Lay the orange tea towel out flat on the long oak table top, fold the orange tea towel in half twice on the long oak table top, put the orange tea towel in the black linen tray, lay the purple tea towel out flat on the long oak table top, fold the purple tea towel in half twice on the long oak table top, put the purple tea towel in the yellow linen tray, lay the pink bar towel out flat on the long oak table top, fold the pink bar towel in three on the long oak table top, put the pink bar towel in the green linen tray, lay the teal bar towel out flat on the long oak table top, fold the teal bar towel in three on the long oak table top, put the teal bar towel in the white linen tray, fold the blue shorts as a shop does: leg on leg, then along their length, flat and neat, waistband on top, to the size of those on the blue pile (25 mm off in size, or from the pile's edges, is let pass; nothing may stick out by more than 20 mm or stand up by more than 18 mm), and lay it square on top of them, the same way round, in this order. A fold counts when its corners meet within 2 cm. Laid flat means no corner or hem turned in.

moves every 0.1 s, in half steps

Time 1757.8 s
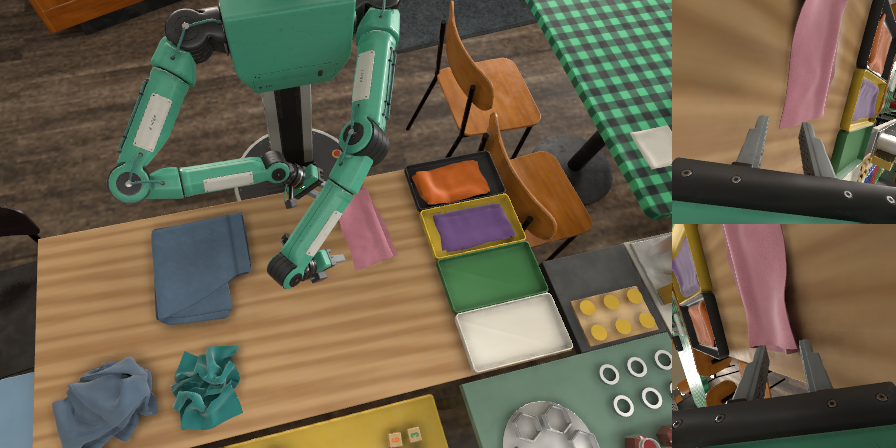C566 R509815410572569496431571484033e381758390 L513812355562569536569429516033e527735406

R520516506
R520516506
R518516506e518512498
R512510503e512504497
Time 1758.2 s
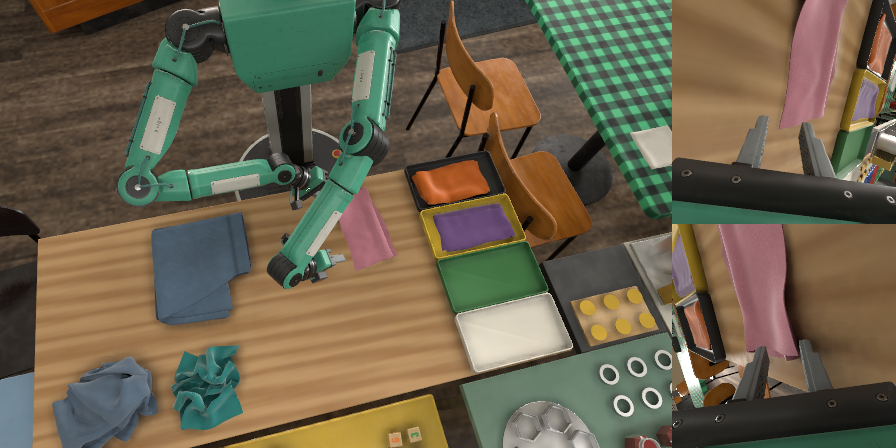C566 R512819410572569496431571484033e385762390 L513812355563569536569429516033e527735405

Re504500498
hold
hold
R500498504500500500497
R502498502500500500508
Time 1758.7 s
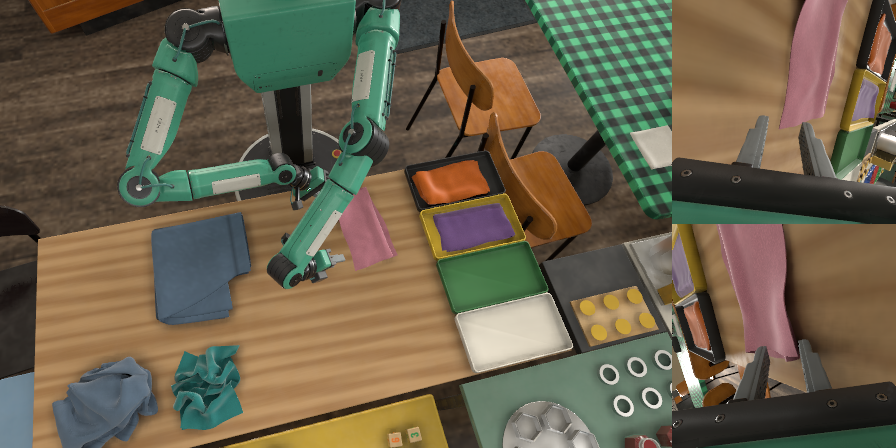C566 R512819410572569496431571484030e385762390 L513812355563569536569429516033e527735406

R502498502500500500497
hold
R500498502500500500497
hold
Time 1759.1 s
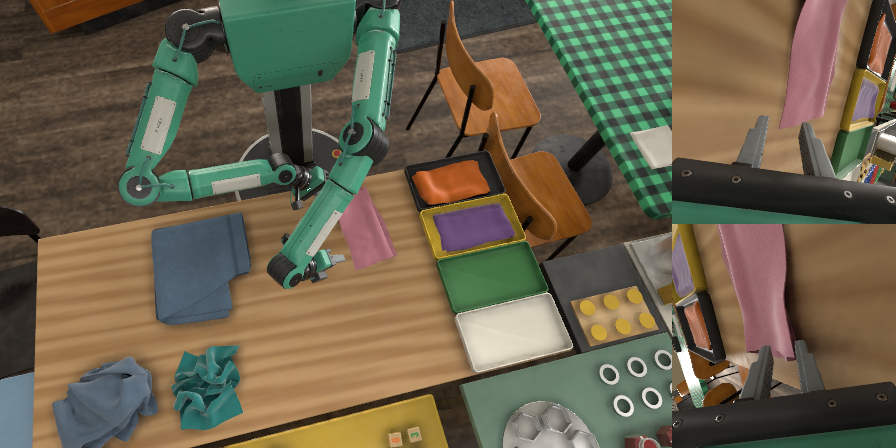C566 R512819410572569496431571484024e385762390 L513812355563569536569429516033e527735406

R502500502500500500497
hold
R502498504498500500497
hold
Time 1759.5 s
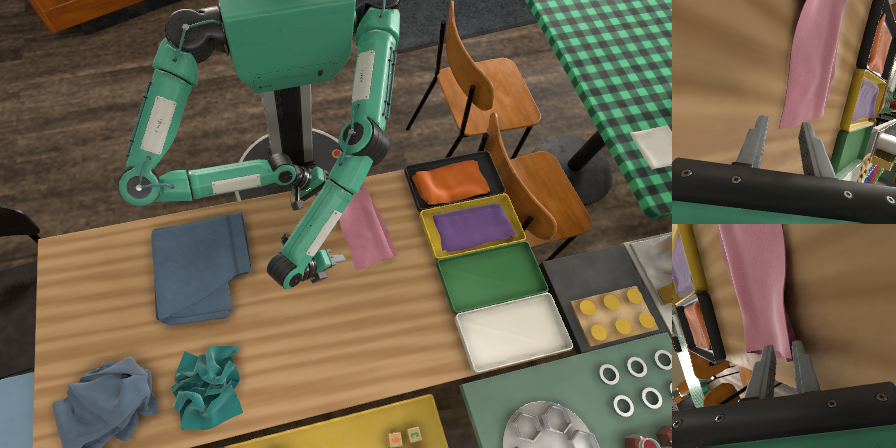C566 R513819410572569496431571484018e385763390 L513812355563569536569429516033e527735406

R500498502500500500497
hold
R502500502500500500497
hold
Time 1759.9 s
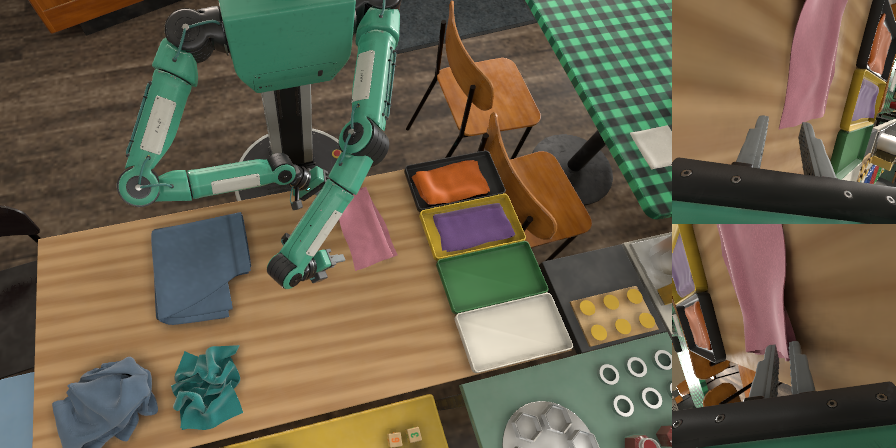C566 R512819410572569496431571484012e385763390 L513812355563569536569429516033e527735406

R502498502500500500497
hold
R502498502500500500497
hold
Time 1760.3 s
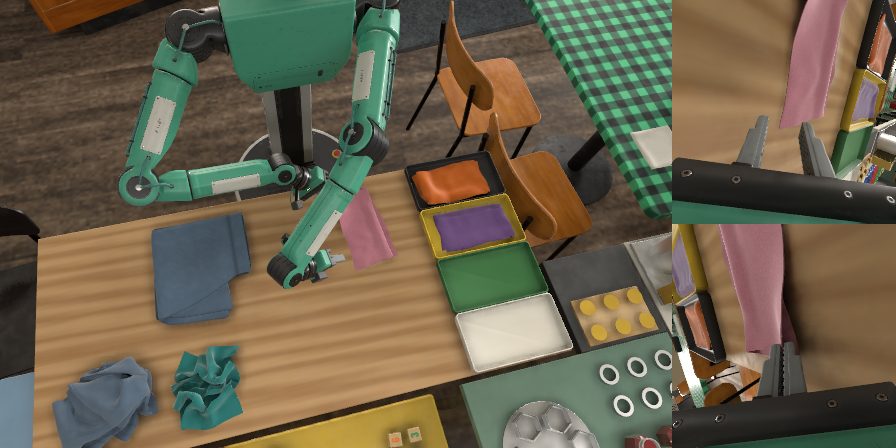C566 R512818410572569496431571484002e385763390 L513812355563569536569429516033e527735406

R502500502500500500497
hold
hold
R500498502500500502508
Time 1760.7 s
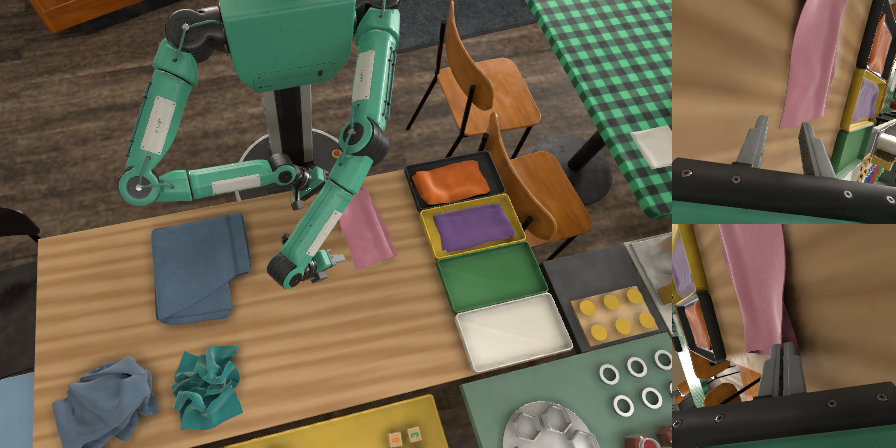C566 R513819410572569496432571484001e385763390 L513812355563569536569429516033e527735406

hold
hold
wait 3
R502498502498500500504
hold
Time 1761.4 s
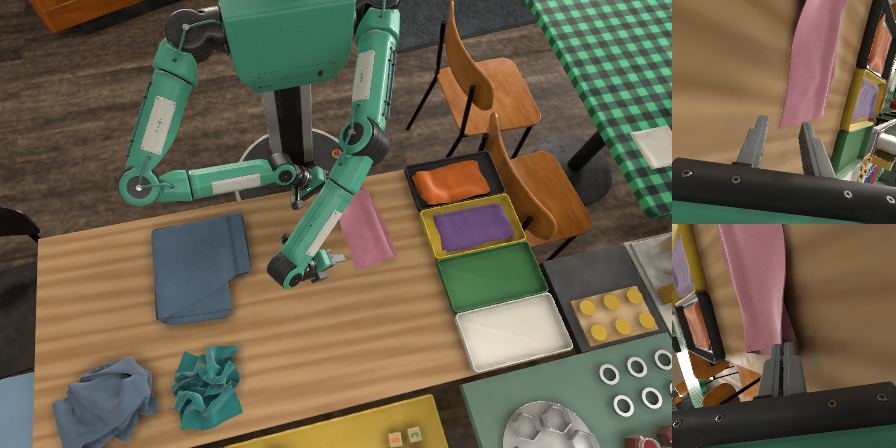C566 R512819410572569496431571483002e385762390 L513812355563569536569429516033e527735406

hold
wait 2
R504490504500500502500
R506480505500500504500e514482485
R510476505500500504500e518478484
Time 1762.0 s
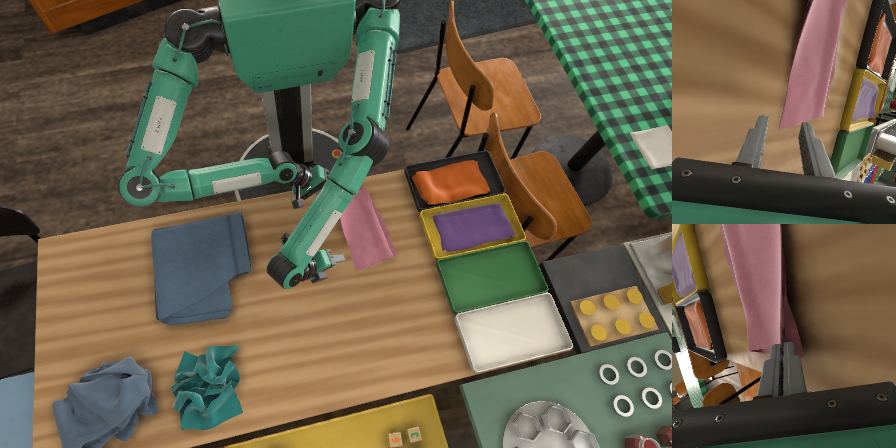C566 R513817411571570496430570483002e386761389 L513812355563569536569429516033e527735405

R510476503500500504500e517480486
R510476503499500506500e517480486
R510476505497500506500e519480486
R514474503497500506500e524480484
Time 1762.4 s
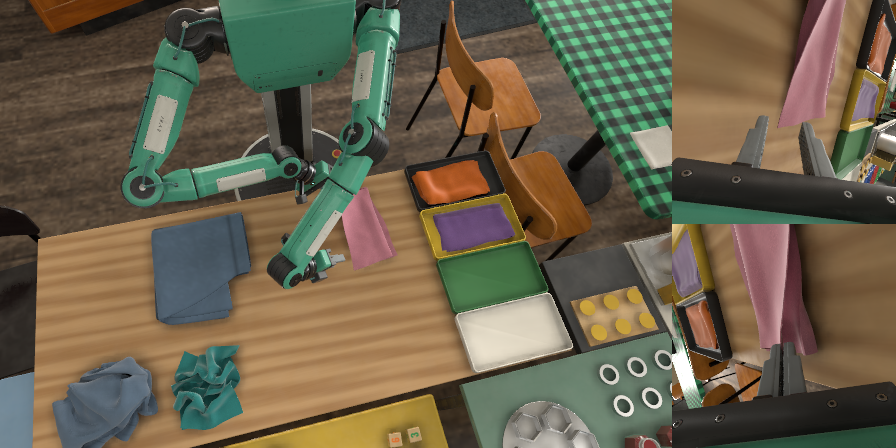C566 R515812411569573495428567483002e390757386 L513812355563569536569429516033e527735406

R516476502497500506500e528480485
R520476502499500506500e530480483
R520474502499500506500e532478485
R520474504497500506500e534478485
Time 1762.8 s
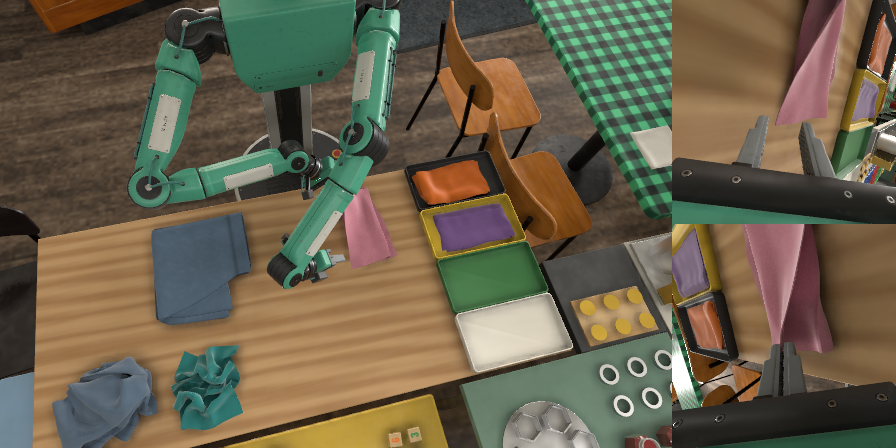C566 R518807411565575495425564482002e396753382 L513812355563569536569429516033e527735405

R520474504497500506500
R514486505
hold
R500498502
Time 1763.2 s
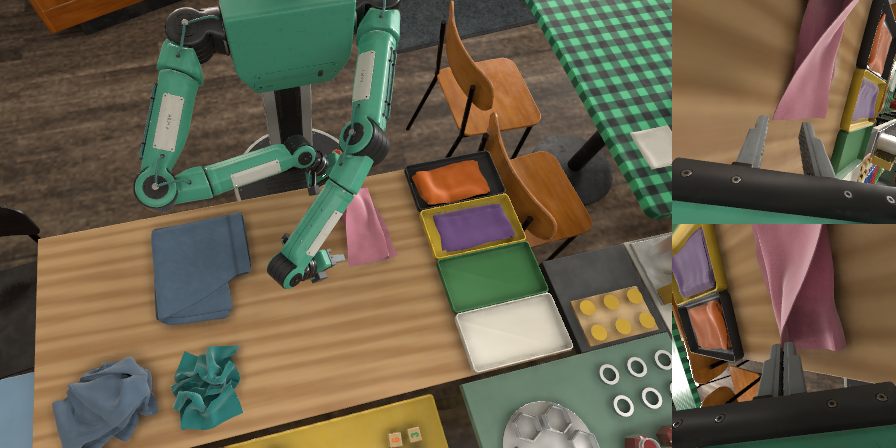C566 R521804411563577494423562482002e401751381 L513812355562569536569429516033e527735405

hold
hold
hold
L503502512500500500496
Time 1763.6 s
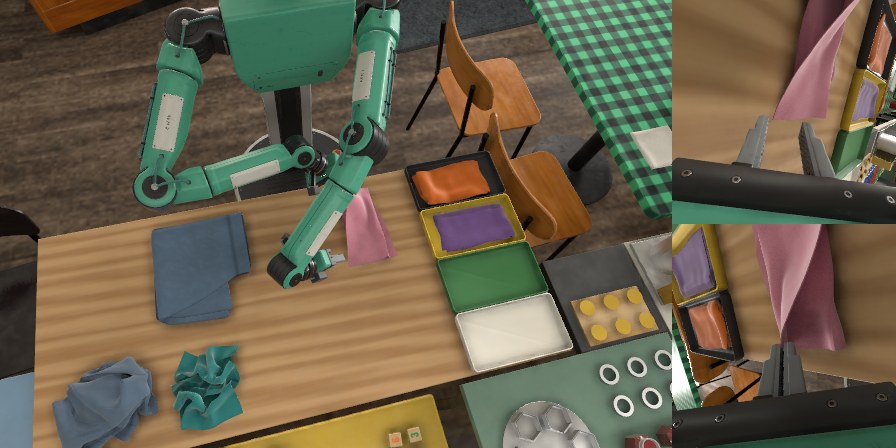C566 R521803411564577494424562482002e401751381 L513812355563569536569429516033e527735405

L504506522
L503510526
L503510526
L505508527
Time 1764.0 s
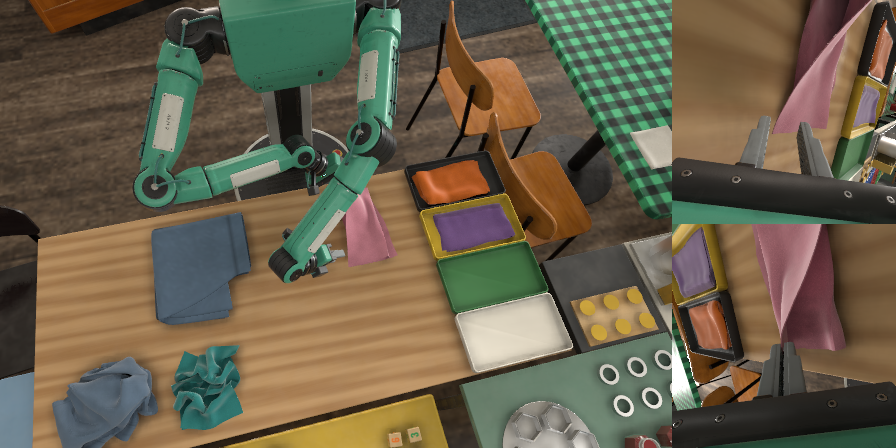C566 R521803411564577494424562482002e401751381 L513815360563569536569429516029e531734405

L505506527
L505508527
L503510526
L503510528
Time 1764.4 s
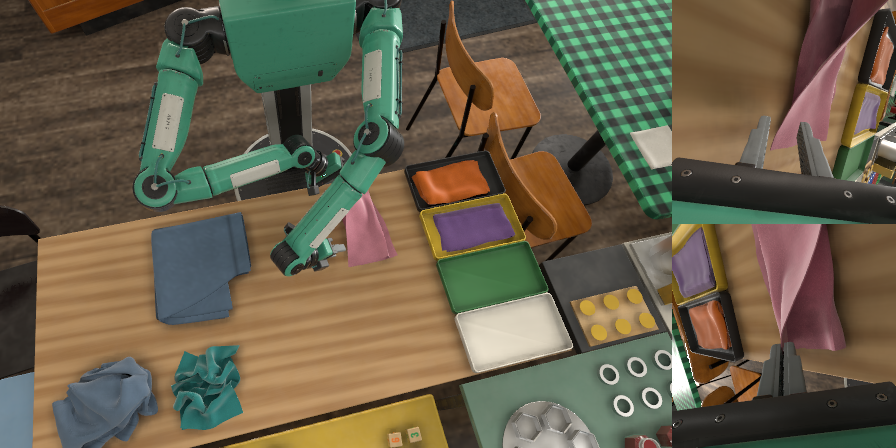C566 R521803411564577494424562482002e401751381 L514817366563569536569429516029e536732404

L503510526
L508508521
L513508515
L517506512
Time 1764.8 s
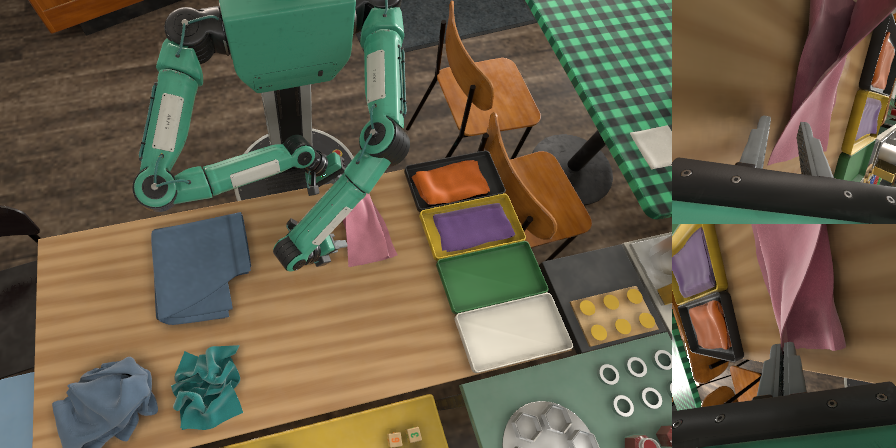C566 R521803411564577494424562482002e401751381 L516819369563569536569429516029e539732404

L517506512
L519502512
L521498510
L523498508
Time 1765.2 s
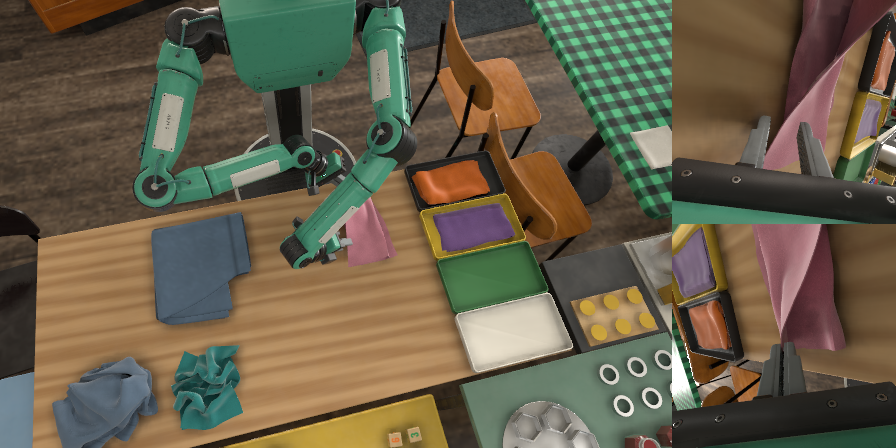C566 R521803411564577494424562482002e401751381 L520820371563569536569429516029e543731404

L523498508
L523496508
L523496506
L514498505
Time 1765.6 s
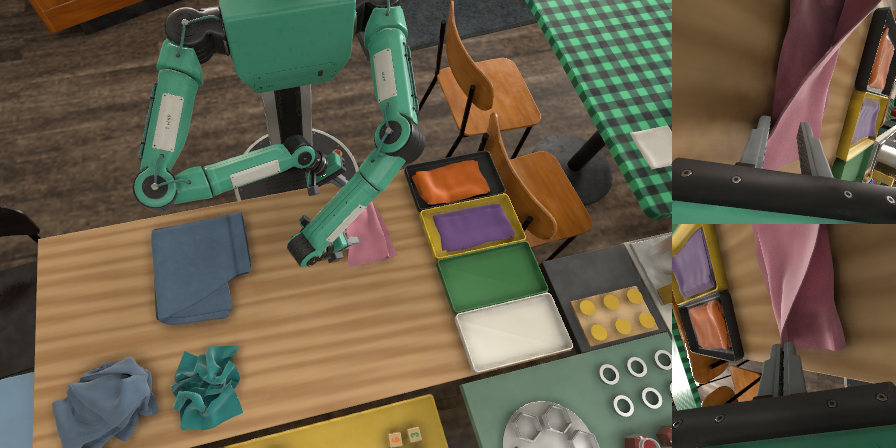C566 R521803411564577494424562482002e401751381 L525820372563569536569429516029e548730405

hold
hold
L502498502
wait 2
L502498500
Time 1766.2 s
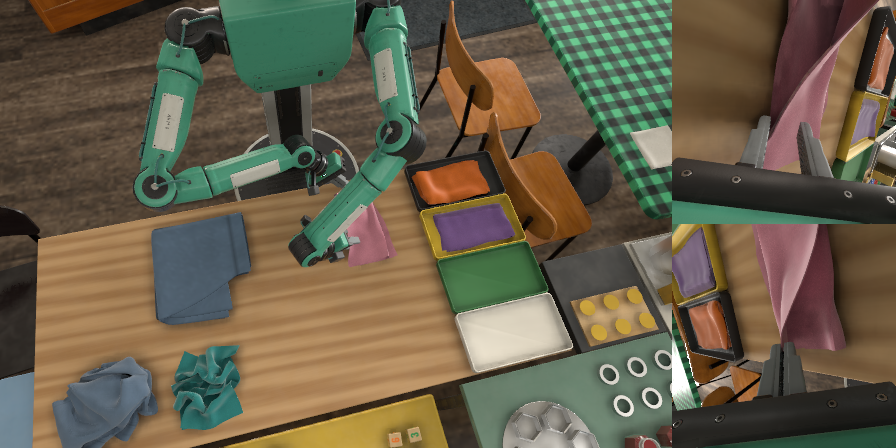C566 R521803411564577494424562482002e401751381 L525820372563569536569429516029e549730405

hold
hold
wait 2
L502500496
L503500490
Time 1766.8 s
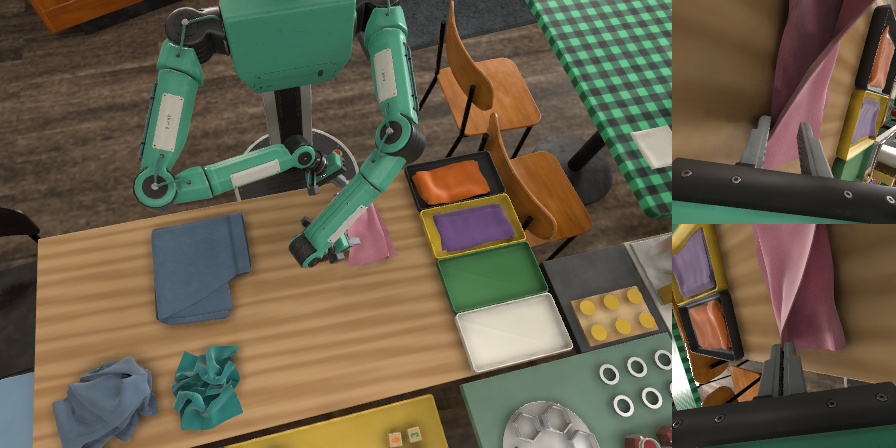C566 R521803411564577494424562482002e401751381 L525820371563569536569429516029e548730405

L505498486
L506498484
L506498484
L504498484
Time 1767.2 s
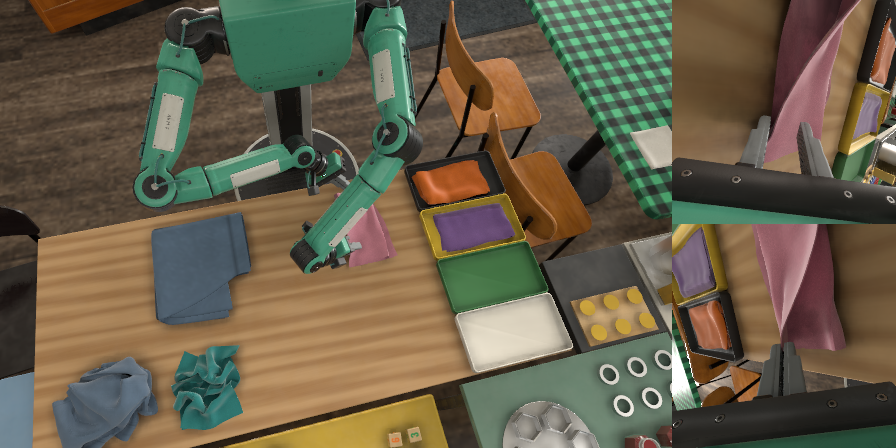C566 R521803411564577494424562482002e401751381 L526820367562569536569429516029e547731405

L504498484
L503498488
L503498494
hold
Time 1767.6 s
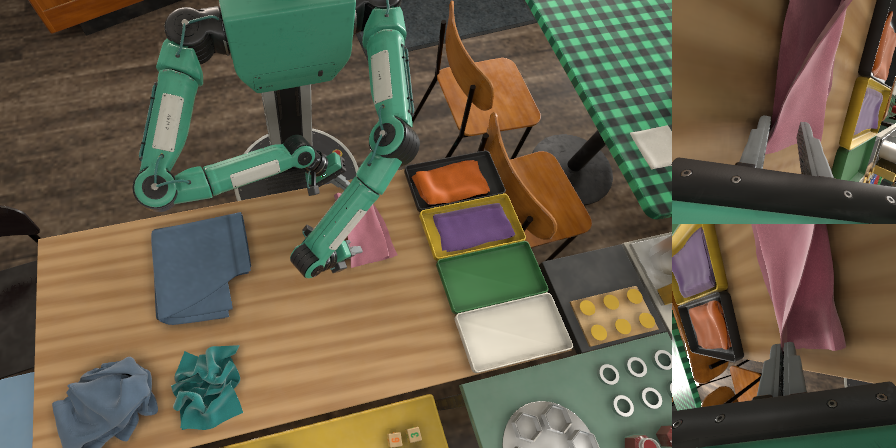C566 R521803411564577494424562482002e401751381 L527820365563569536569429516029e545732405

L502498502
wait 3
L504498496
L507498491
L505498486
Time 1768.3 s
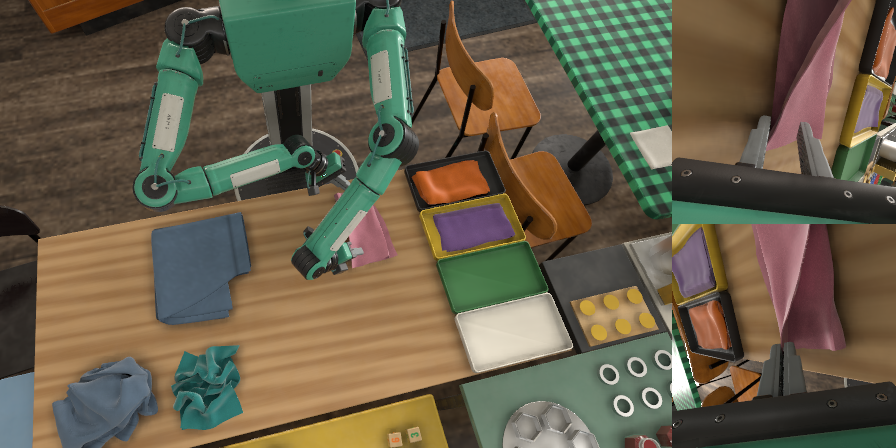C566 R521803411564577494424562482002e401751381 L527820363563569536569429516029e544733405

L505498486
L505498486
L505498488
L503498494
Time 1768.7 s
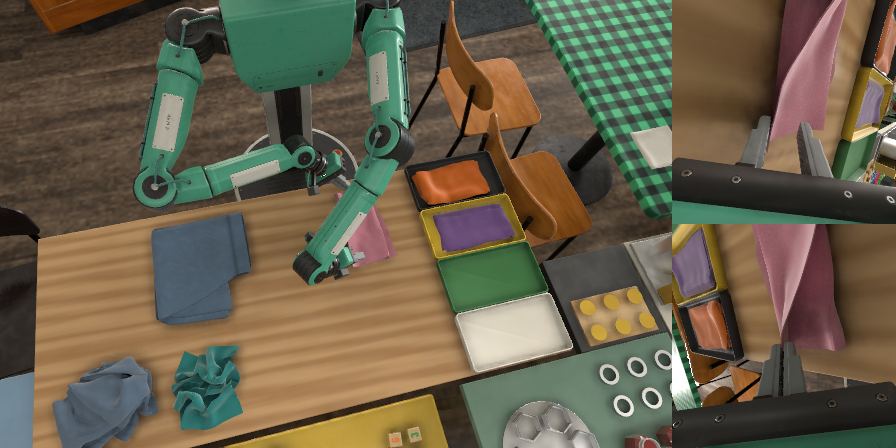C566 R521803411564577494424562482002e401751381 L528820360563569536569429516029e542734405

hold
hold
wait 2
L502498502500500500497
L502498502500500500508
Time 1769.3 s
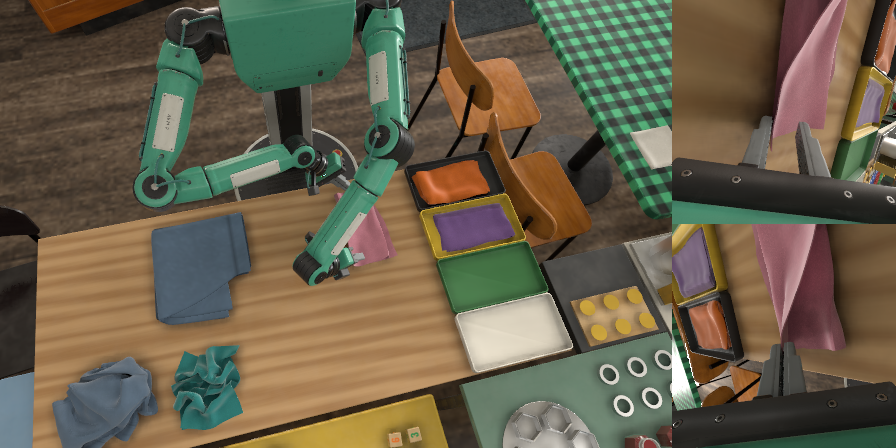C566 R521803411564577494424562482002e401751381 L528820360563569536569429516026e542734405

L500498502500500500497
hold
L500498504500500500497
L502498504
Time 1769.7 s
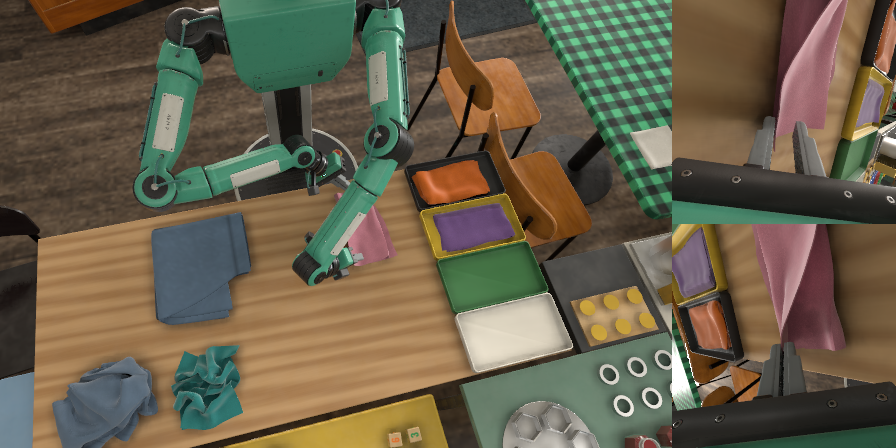C566 R521803411564577494424562482002e401751381 L528820360563569536569429516020e542735405

L502498502498500500497
hold
L502498502500500500497
hold
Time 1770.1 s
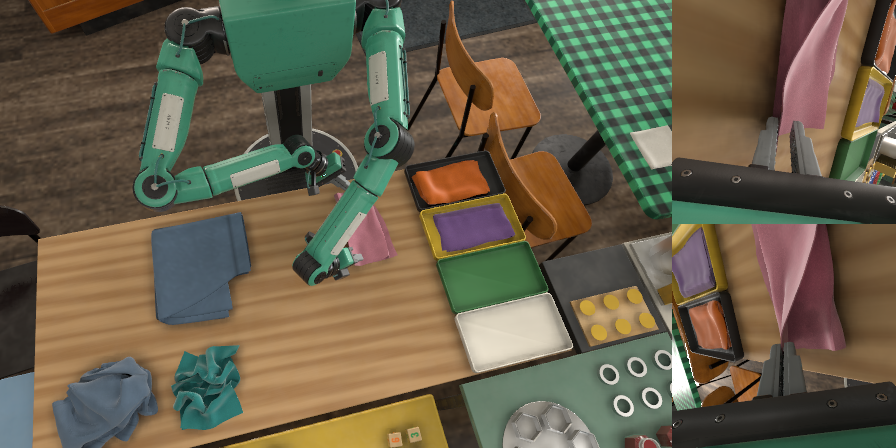C566 R521803411564577494424562482002e401751381 L528820360563569536569429516014e542734405

L500498504500500500497
hold
L502498502500500500497
L502498502
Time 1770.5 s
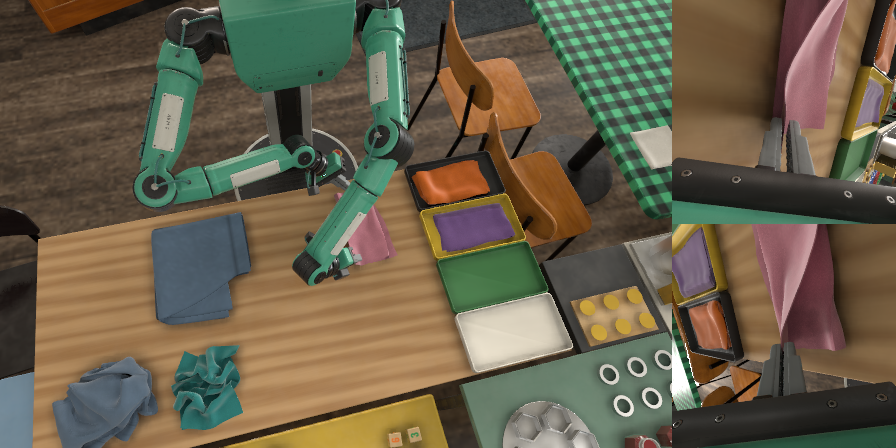C566 R521803411564577494424562482002e401751381 L528820360563569536569429516007e542735405

L502498502500500500497
hold
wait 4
L500498504500500500497
hold
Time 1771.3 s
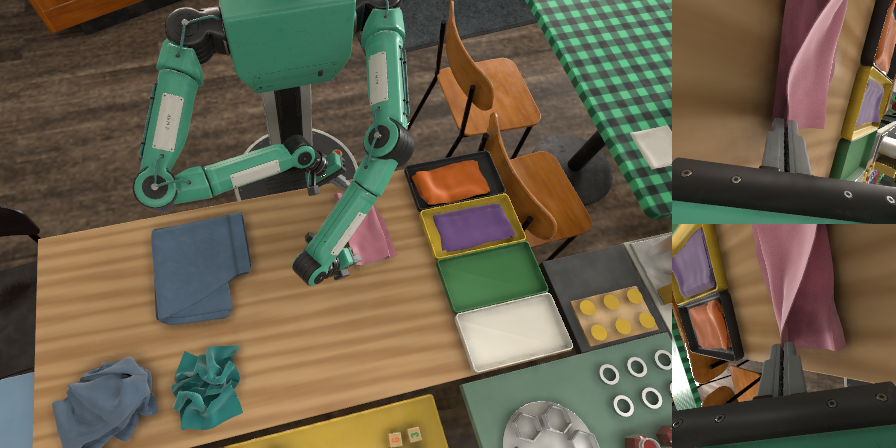C566 R521803411564577494424562482002e401751381 L528820360563569536569429516002e542735405

hold
L502498502500500500504
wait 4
R506498505500500504500 L508488505497500506500
R507496509497500508500 L514476505497500510500
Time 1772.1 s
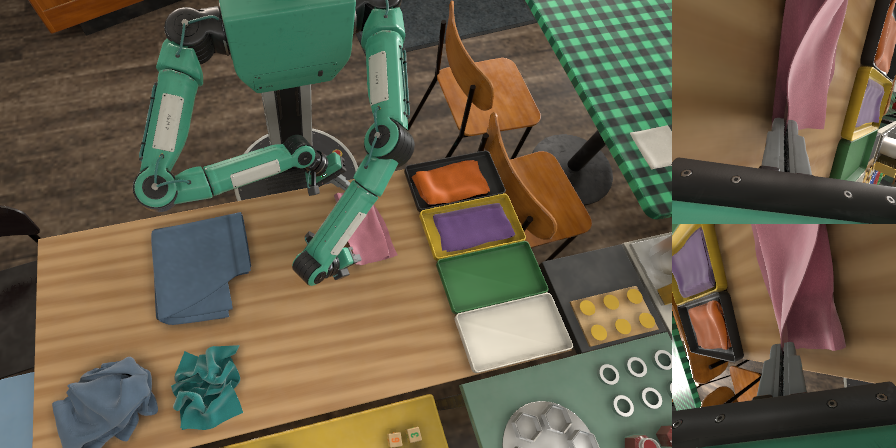C566 R521803411563577494423561482002e402750380 L529819360562570536569430516002e544734405

R511494509497500510500 L518470506497500512500
R509496509497500510500 L517474508497500512500
R507496509497500510500 L516472506497498512500
R507496507497500510500 L516472506497498512500
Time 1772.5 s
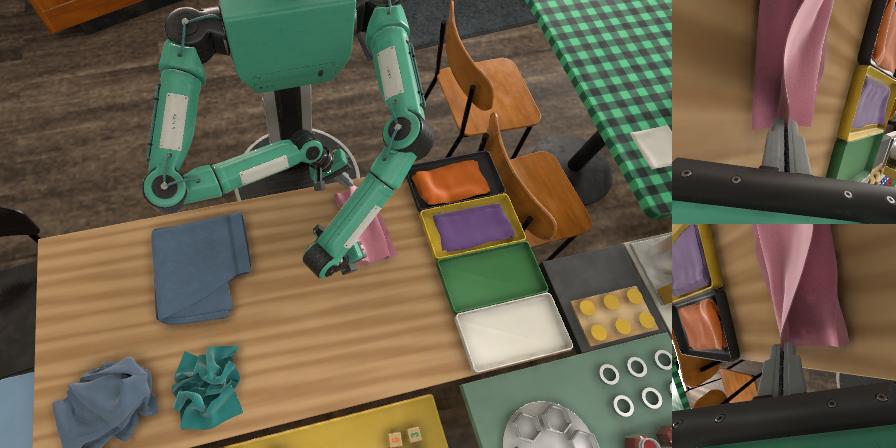C566 R523803413557581492419555480002e408748379 L532814361556576534575436518002e553726405

R507494507497500510500 L516474506497500512500
R507494509497500510500 L517476508499500512500
R511494509497500510500 L517480508499500514500
R511494507499500512500e539478494 L519482508496500516500
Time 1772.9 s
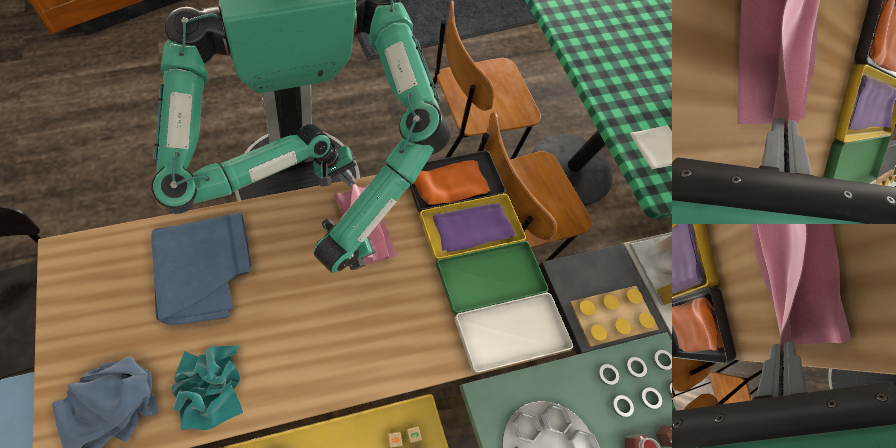C566 R525802414552585491415549479002e414746378 L535809362549581533581444519002e563721407

R511494507499500512500e539476494 L521482508496500516500e543478512
R511494507497500512500 L521484508496500516500
R511494509497500512500 L519482508497500514500
R511492507497500512500 L519482508497498514500
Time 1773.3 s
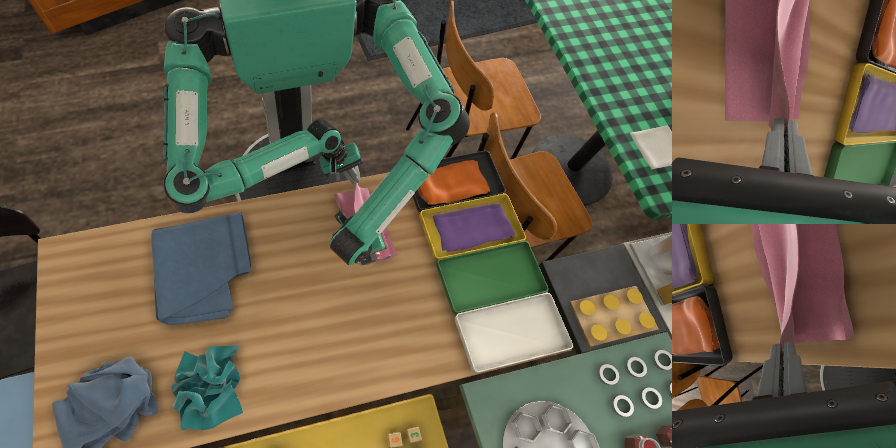C566 R527801415544589490411541479002e423741377 L540805363539587531586454520002e573716410

R510492505497500512500 L520484506496500516500
R509494507497500512500 L522484506496500516500
R509494507497500512500 L521484508496500516500
R509492507497500512500 L521484508496500516500
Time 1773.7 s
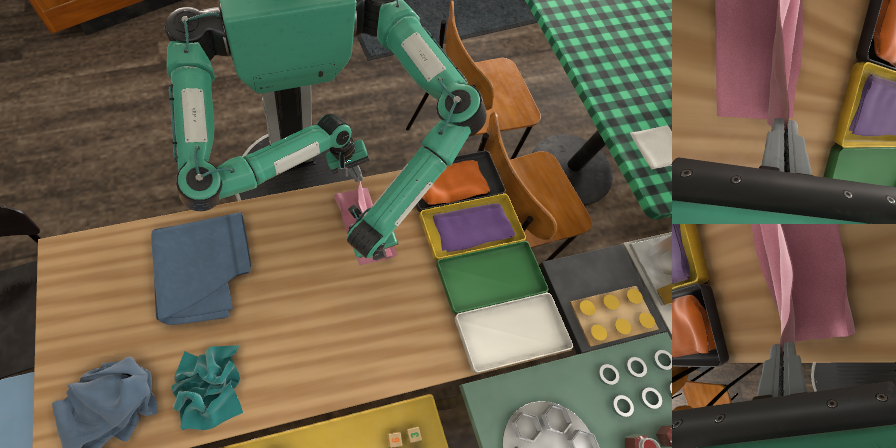C566 R530800416536592487408533478002e431738377 L545802364529591528591465521002e583713414

R511492507497500512500 L521484508496500516500
R509492507497500510500 L519484508497500514500
R506494505 L510490505497500508500
hold
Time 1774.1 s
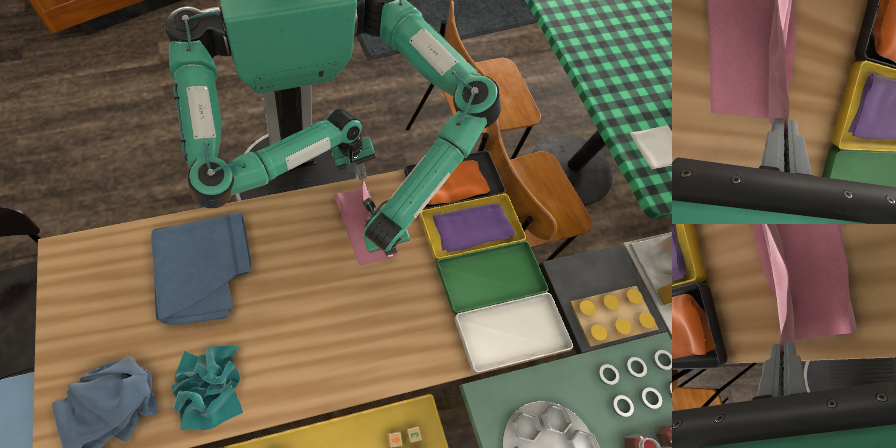C566 R532798417530594486406526477002e437735377 L549800365520594526594474522002e591712419

L496498502
hold
hold
hold
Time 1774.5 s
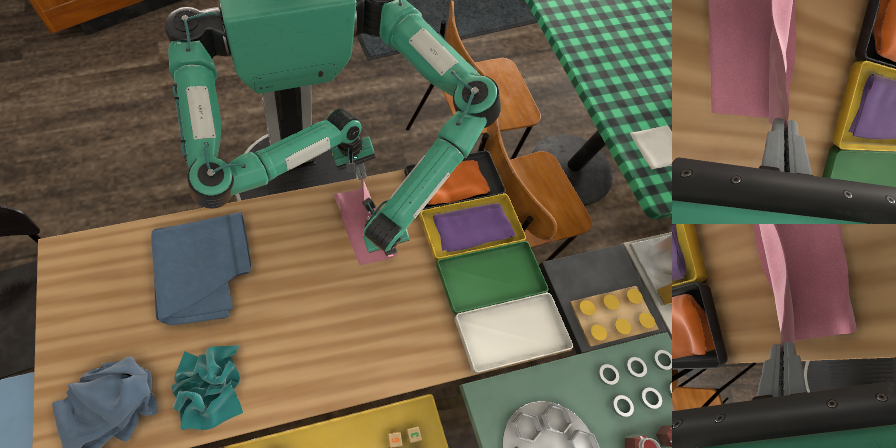C566 R532798417530594486406526477002e437735377 L549800365520594526594474522002e591712419

hold
L496498502
hold
hold
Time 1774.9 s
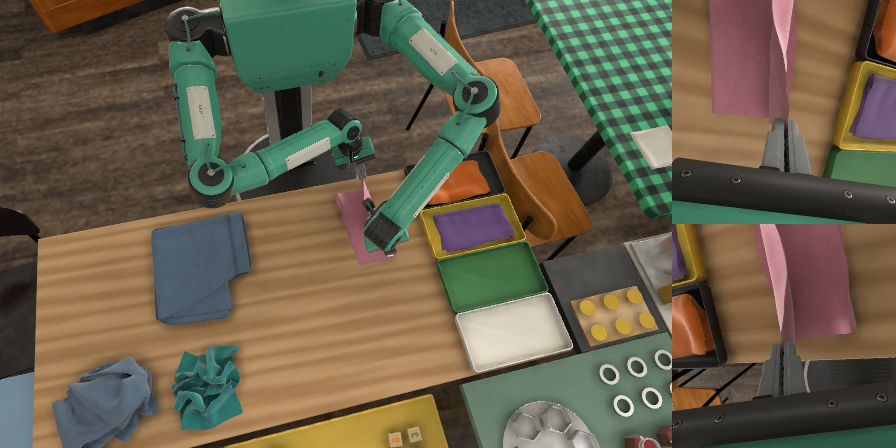C566 R532798417530594486406526477002e437735377 L548800365520594526594474522002e591712418

hold
R504496504500500504500 L506494505500500504500
R510492505497500508500 L513492507497500508500
R516492506497500510500 L517490508497500510500
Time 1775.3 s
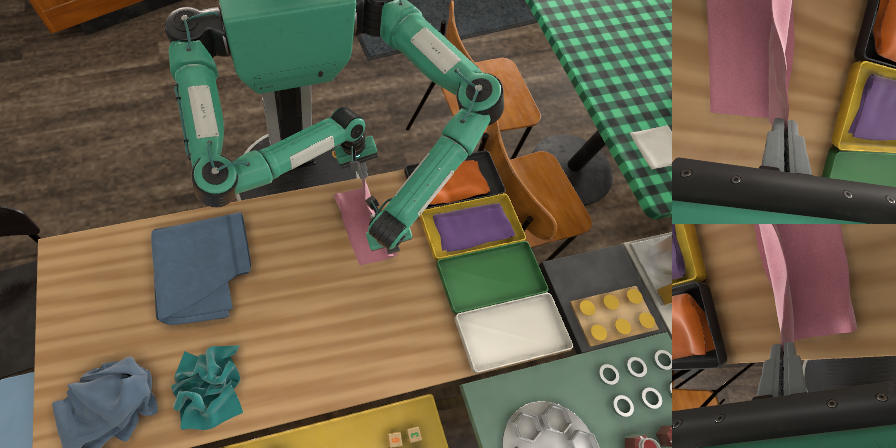C566 R533797417526595485405523477002e439734378 L550799366517595525595477522002e593712420

R515494508497500508500 L518490506497500508500
R513492507497500508500 L516492506499500508500
R512490505497500508500 L516492506499500508500
R512492505499500508500 L518492506499500508500
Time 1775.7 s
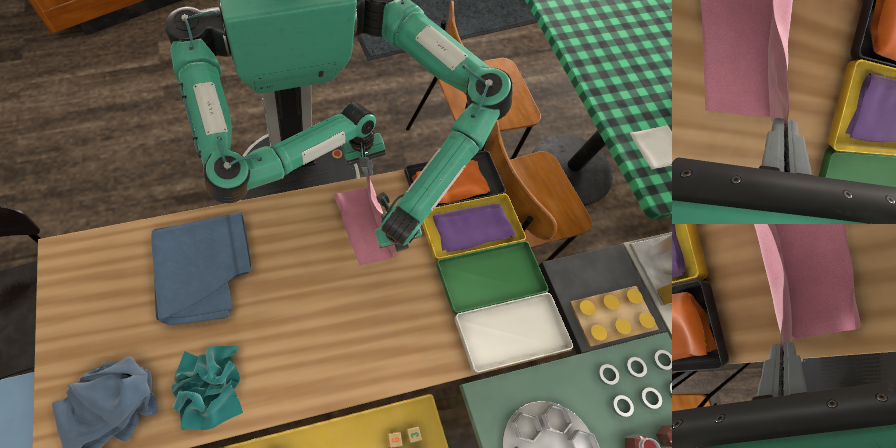C566 R537796418520596484404516477002e446732379 L554798367511596524596483522002e599712424

R513492507499500506500 L514492503497500506500
R502496504500500498500 L502496502500500498500
R488500499501500488500 L488500499501500488500
R478504496504500484500 L478502496504500484500
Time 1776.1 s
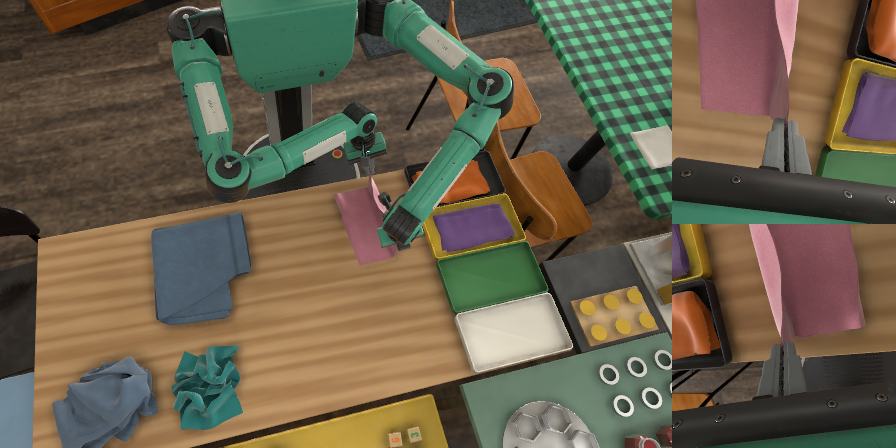C566 R537796419524596484405520477002e446733379 L554797366514596524595480522002e599711424

R478504496504500484500e455512490 L478502498504500484500
R484504498504500484500e457512492 L482502500504500484500
R486504501504500484500 L484502500504500484500
R480506500503500486500 L480506498503500486500
